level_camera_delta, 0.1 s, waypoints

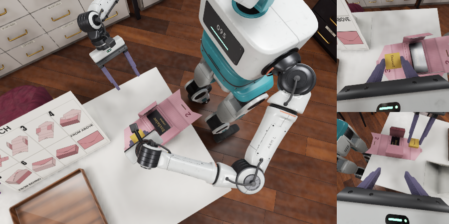R -197 827 396, 33 84 -43, -79 0 -61, 88. L -148 890 164, -27 89 37, 80 -1 61, 55. Base. Camera 1793, -3 95 30, 100 3 0

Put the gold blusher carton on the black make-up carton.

R501500500 L497512503500499500492 B500500500
